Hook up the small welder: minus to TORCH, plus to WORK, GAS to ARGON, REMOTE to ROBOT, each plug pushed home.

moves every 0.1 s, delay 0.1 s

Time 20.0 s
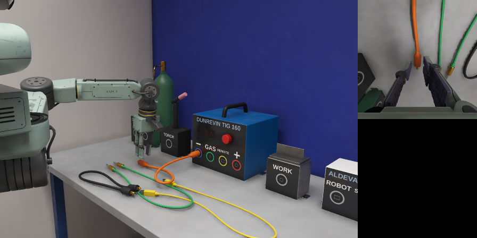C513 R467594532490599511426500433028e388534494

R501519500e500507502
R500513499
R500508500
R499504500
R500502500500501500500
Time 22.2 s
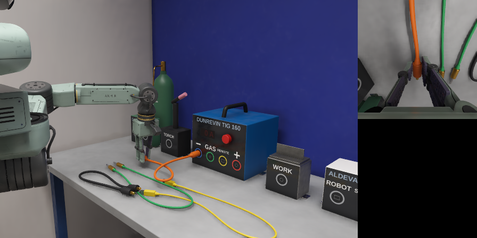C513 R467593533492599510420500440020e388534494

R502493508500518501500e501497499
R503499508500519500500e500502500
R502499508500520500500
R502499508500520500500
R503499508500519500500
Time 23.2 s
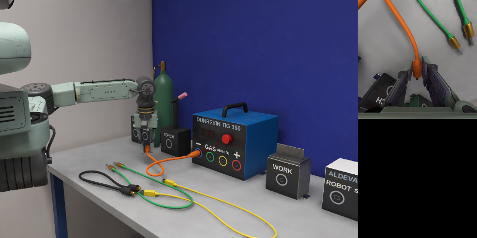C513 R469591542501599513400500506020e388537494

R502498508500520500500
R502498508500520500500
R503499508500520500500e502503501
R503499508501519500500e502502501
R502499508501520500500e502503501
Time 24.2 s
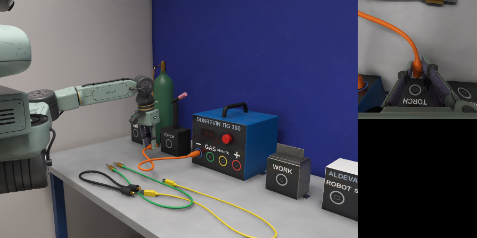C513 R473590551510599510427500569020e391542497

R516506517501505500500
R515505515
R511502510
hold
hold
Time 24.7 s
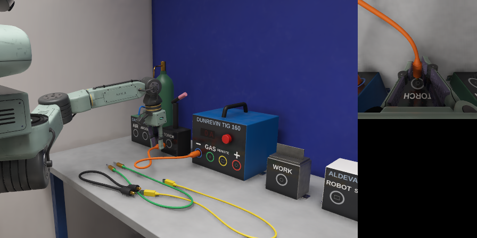C513 R479592557510599510430500572020e400544499

hold
R500500501
hold
R500500500
hold
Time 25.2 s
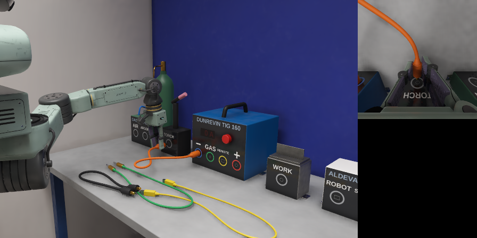C513 R479592557510599510430500572020e400544499

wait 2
R501499501
R502499502
R502499503
R503500503e506496501
R503500504
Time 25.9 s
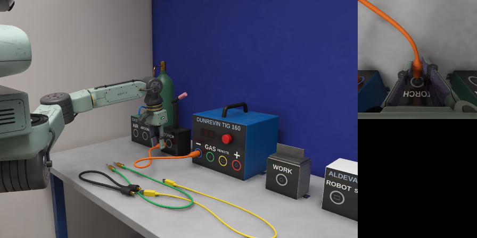C513 R480592558510599510430500572020e402544499

R503500504
R504500504
R504499503
R504499503
R503500504
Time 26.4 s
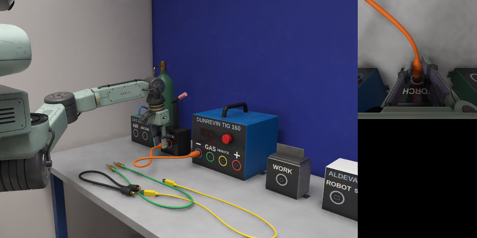C513 R482592560510599510430500572020e405544499

R504500504
R505499504
R505499505
R505499505
R506499506
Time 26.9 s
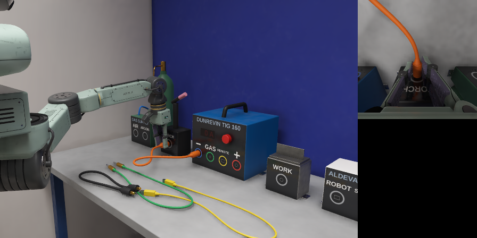C513 R483592561509599509430500572020e408544500

R507499506501500499500
R508500507
R508500507
R500500500500500500500
R500500500501500499500
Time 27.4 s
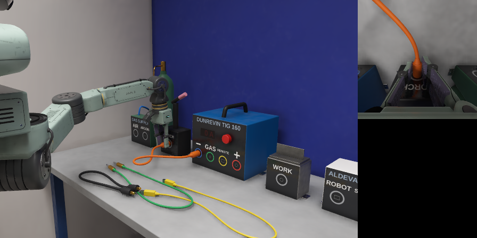C513 R484592562509599508430500571020e411544500

hold
hold
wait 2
R500500499501501499500
R499500499
hold
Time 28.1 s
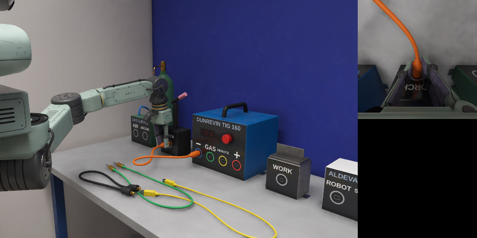C513 R484592562510599510430500572020e408544500

R499499498
hold
hold
R500499500500500500500
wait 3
R500499500500500500515
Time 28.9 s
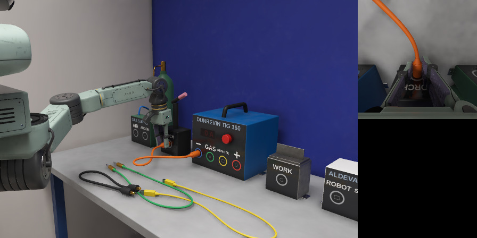C513 R484592562510599510430500571020e408544500

R499499499500500500507
hold
hold
hold
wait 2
R499494499
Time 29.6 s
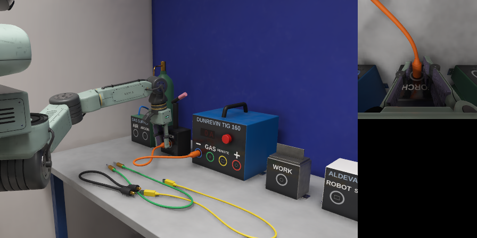C513 R484592562510599510430500571027e408544500

R496486496500501500500
R492477490500503500500
R487471482499506500500
R483476473499511501500e473487494
R481490465498516502500e467493493
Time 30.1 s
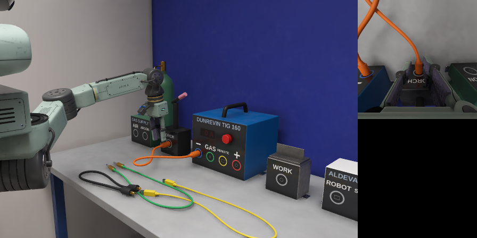C513 R479581555510599509437500577027e400539498

R480500461498518502500e466500493
R479503459498519502500e466503493
R479503460498520502500e468504492
R479503461498520502500e471504492
R479504460498520502500e472505491
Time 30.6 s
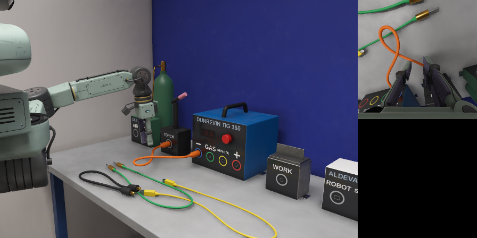C513 R468582534509600504466499594027e383540494

R479504460498519502500e474504490
R479504460498519503500e475505490
R480504462499519503500e477505490
R480504461499520502500e477505490
R479504461499520502500e478506489
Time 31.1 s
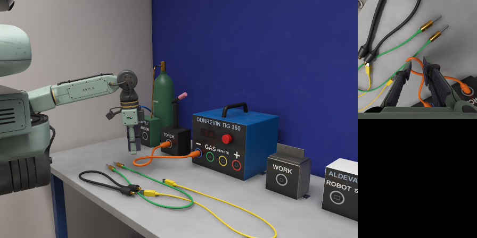C513 R458583514506600501500499600027e370542488

R479503461499519502500e479503488
R480504461499519503500e479492484
R480505462499519503500e479489483
R480507462499519502500e480498485
R482510465500517502500e482507488
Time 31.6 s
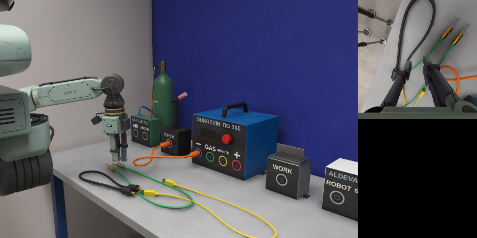C513 R447586493502600500534500594027e358541480

R485514471500515502500e486510491
R490512480499510501500
R493508487499506501500
hold
R499502498500502500500
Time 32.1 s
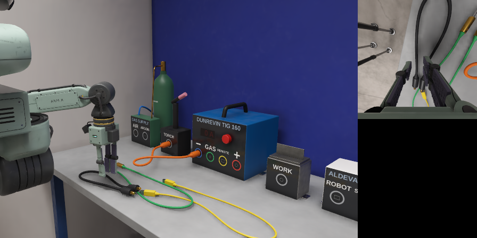C513 R442591483500600500549500587027e353544477

hold
hold
hold
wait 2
R500508499499499500490
R500516499
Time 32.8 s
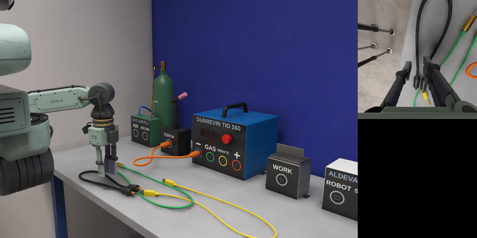C513 R442592483500600499549500587027e353545477

R501522500
R500523500e499509500
R500519500
R500512500
R500506500
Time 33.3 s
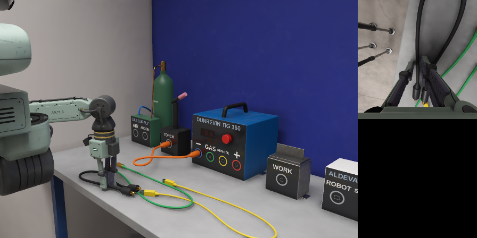C513 R442602483500600499549501587017e353550477

hold
hold
hold
R500500500500500500482
hold
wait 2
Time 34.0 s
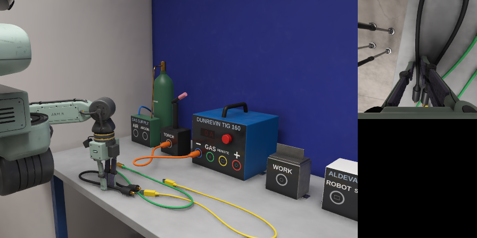C513 R442602483500600499549501587009e352551477

hold
hold
hold
hold
R501498499500502500500
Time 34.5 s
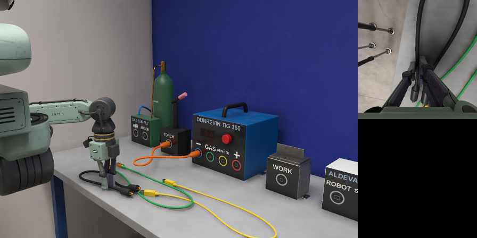C513 R442602483500600499549501587007e352551477

R502496497500505500500
R503497494500510500500
R504499492500514500500
R504500492500514500500
R504500493500512500500
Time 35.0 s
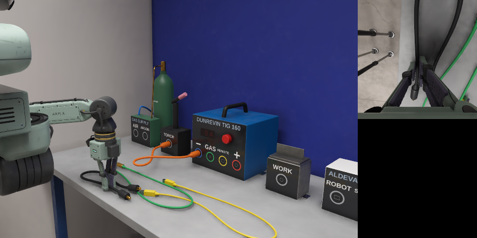C513 R444601480500600499564501577007e354551478

R503501495500508500500
R502502497500505500500
hold
R500501500500501500500
hold
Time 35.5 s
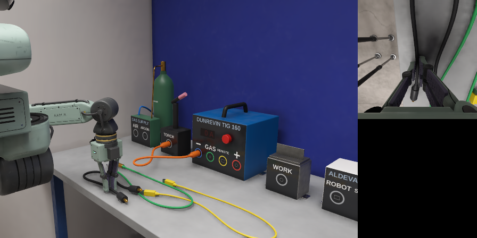C513 R445602479500600499570501571007e355552479

hold
R500500500500500500521
hold
hold
R501499499
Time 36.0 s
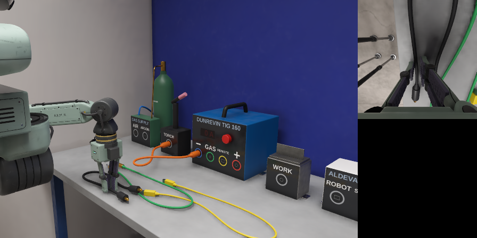C513 R445602479500600499570501571021e355552479

hold
R500500500
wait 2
R500499499
R499494499e498494498
R497486498e497490497
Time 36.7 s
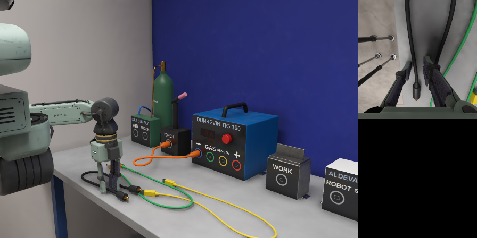C513 R445602479500600499571501571028e355551479

R498476493499502499500e497488496
R502470487497504497500
R514476480494507495500
R525484476492509494500
R527493476492509494500
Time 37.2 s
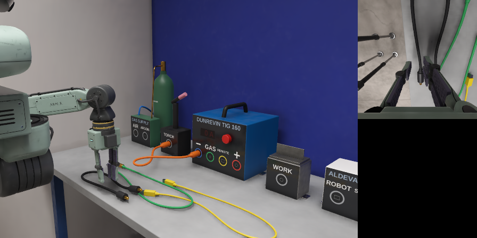C513 R448590472505600494576500565028e358549481

R522497480493508495500e516506513
R515498486495506496500e511503508
R509499492497503498500
R504500497498501499500
hold
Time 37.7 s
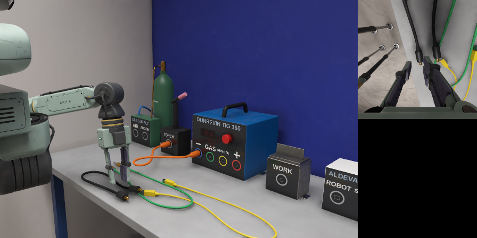C513 R457588465510598485582501557028e364550485

R500500500
hold
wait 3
R500502501501499500500
R499505502501496500500
R499508504502492501500
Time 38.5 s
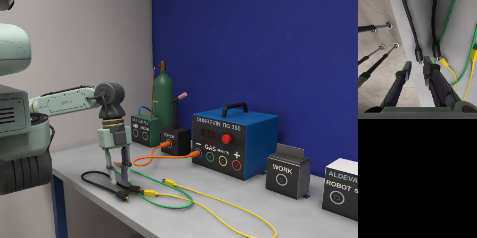C513 R457589465511598485581500558028e363551485

R499511505502490502500
R499515505502491502500
R499520503502493501500
R500520502501496500500
R500517500e497505498
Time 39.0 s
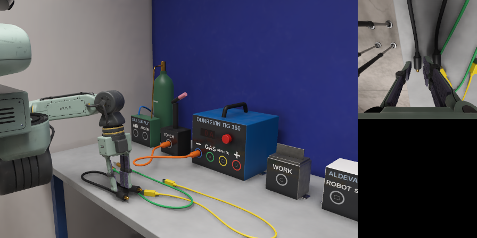C513 R456597467510599489572500569028e362553484

R500512500
R500508500
R500504500
hold
hold
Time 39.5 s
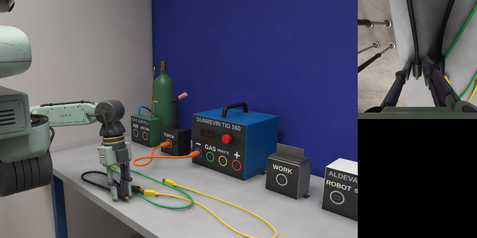C513 R456602467510599489572500570028e361554484

hold
R500500500500500500472
hold
hold
hold
hold
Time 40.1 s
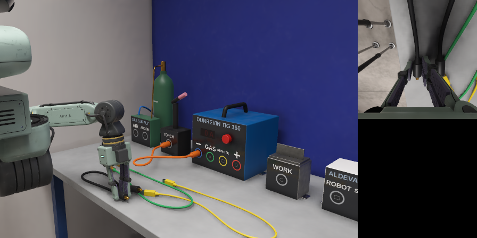C513 R456602467510599490572500570021e361554484

hold
hold
hold
R500492500
R501482500500499500500
R505470502500498500500
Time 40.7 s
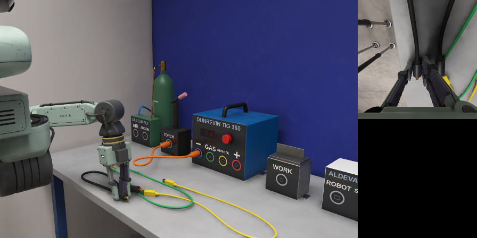C513 R456599467511599490572500570020e361552484

R512464505500496501500e515475507
R526466510500493501500e529469513
R541473514500489501500e540469517
R549478517501487501500e547472517
R551481518501486500500e548475513
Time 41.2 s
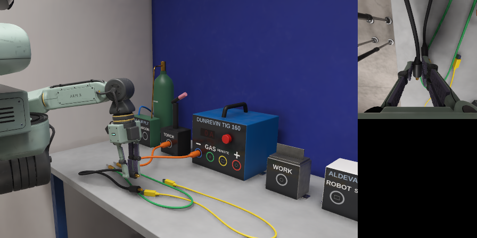C513 R469583472510599491562501578020e378538491

R551481518501485500500e547476510
R550483516501485500500e547477507
R552486513502484500500e549479504
R554488511502482500500e553490504
R553491507501481500500e554500504
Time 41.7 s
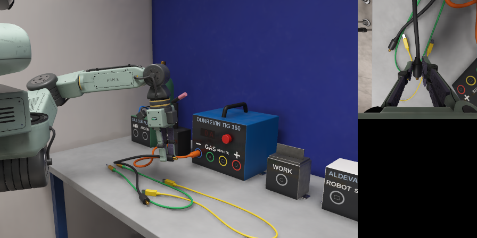C513 R496575480510599495538501592020e404527495

R550494503501480501500
R548498498501480501500
R545501494501480500500e545499495
R540505490501481500500e542508496
R538508487501480500500
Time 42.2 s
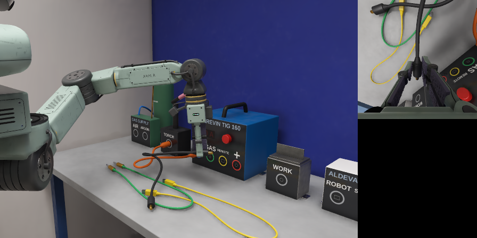C513 R521573480509600499504501600020e430528494

R536510484501480500500
R535511482500480500500
R535512481500480500500e537499486
R535513480500480501500e537499484
R535513480500481501500e537501483
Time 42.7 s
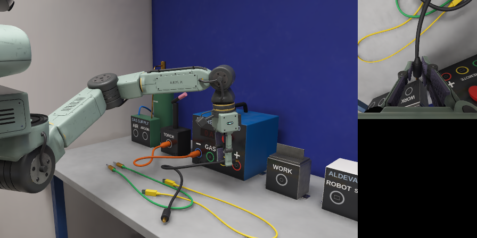C513 R541578471507600502468500595020e450528487

R533513480500481500500e534504482
R533513480500480500500e534505480
R533513481500481500500e533506479
R533514485500483500500e532508479
R530516493500487500500e528511480
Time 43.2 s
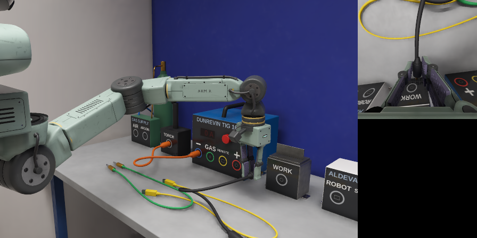C513 R558585461505600504438500578020e469531477

R525517503500492499500
R520515511
R515508514
R510503511
R505500505
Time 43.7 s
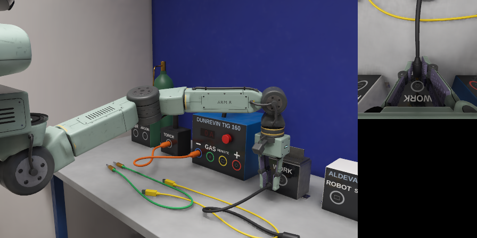C513 R569592464505600504430500572020e477536471

R501500502
hold
hold
hold
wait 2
R501500501499500501500
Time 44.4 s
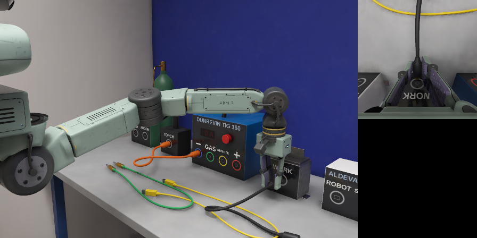C513 R570592465505600504430500572020e477537471

R502500501499500502500
R503500502
R503500503
R503500504
R504500504
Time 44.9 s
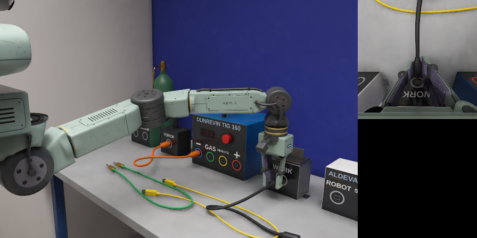C513 R571592466503600503430500572020e479538469

R504500504
R504500504
R504500504
R504500504
R504499504
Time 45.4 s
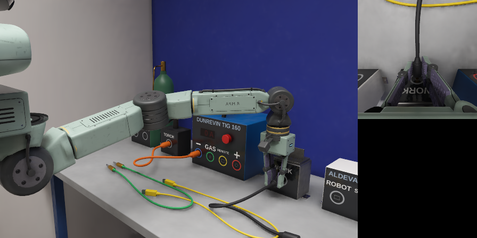C513 R573592468503600503430500572020e481539467

R505499504
R505499505
R505499505
R506499505
R507500506
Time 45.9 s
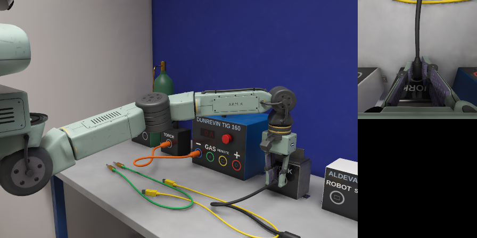C513 R575592469502600502430499572020e484540464

R509500507
R500501500500500500500
R498500498500500499500
hold
hold
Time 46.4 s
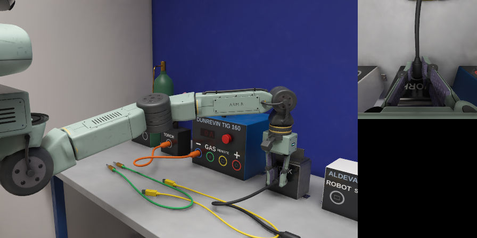C513 R575592470503600503430500572020e484540465

hold
hold
R498499497500500500500
R497499496
hold
hold
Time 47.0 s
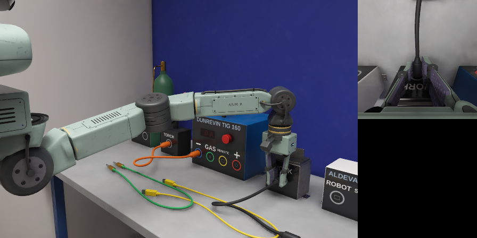C513 R575592470504600504430500572020e483540466

hold
R499499500500500500500
hold
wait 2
R500500500
hold
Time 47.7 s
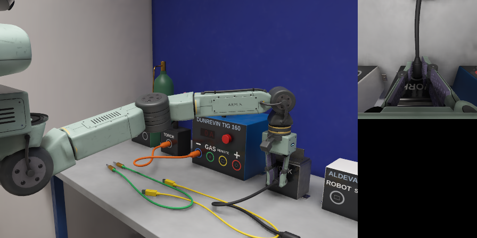C513 R575592470504600504430500572020e483540465

hold
hold
R499500500500500500514
R498499498500500501507
R498499497499500501500
R499499497
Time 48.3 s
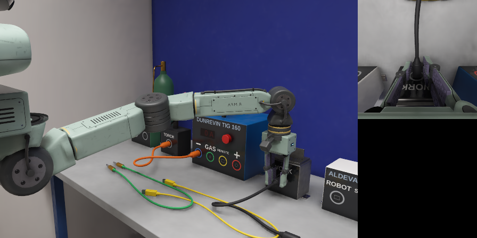C513 R575592469503600503430500572027e483540465

hold
hold
R500498500
R498491499
R496483495500501500500
R493473489501505500500
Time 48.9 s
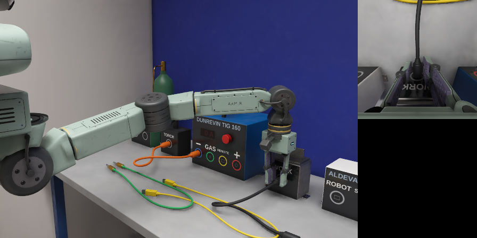C513 R574589469503600503431500572027e482538466

R493470484501509499500
R494480480501514498500
R495493479501518498500e491492507
R496501479501519498500e492495507
R497501479501519498500e493497506
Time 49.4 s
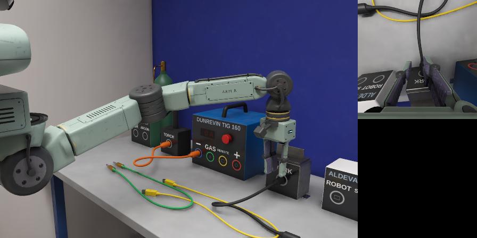C513 R571580460507600504448500586027e478532469

R497501478501520497500e494500506
R497501478500520497500e494501506
R496502478500520497500e495501506
R496501479500519497500
R497501479500519497500
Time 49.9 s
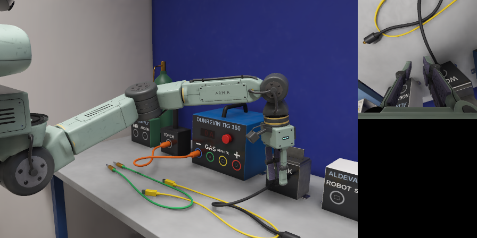C513 R569581448513599502482500598027e475533472

R497501479500519497500
R497501479499519497500
R496502478499520497500
R497502478499520498500e499503502
R497501478499520498500
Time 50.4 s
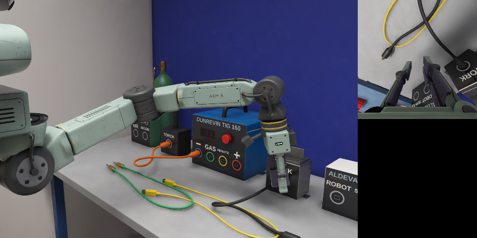C513 R568581437519598496518501598027e474535474

R497501478499519497500
R496502478498519497500
R497503478498520497500
R497505479498520498500e502507500
R496508478498519498500
